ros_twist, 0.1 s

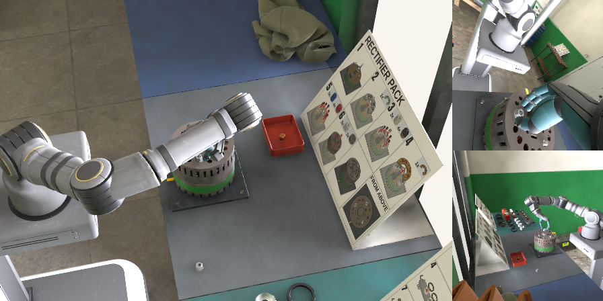R 433 -49 143, 0 1 -100, -68 73 1, 21, tips 13 23 104, 20 56 105, 5 56 105. Base. Camera 315 -1001 1279, 12 64 -76, 98 -21 -2

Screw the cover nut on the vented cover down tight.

twist: {linear: {x: 0.005, y: 0.003, z: -0.015}, angular: {x: 0.01, y: -0.01, z: 0.79}}
gripper: {position: 0.021}
thumb: {thumb_x: 0.000, thumb_y: 0.000, thumb_z: 0.000}
index: {index_x: 0.000, index_y: 0.000, index_z: 0.000}
middle: {middle_x: 0.000, middle_y: 0.000, middle_z: 0.000}
cmd_vel: {linear: {x: 0.000, y: 0.000}, angular: {z: 0.00}}
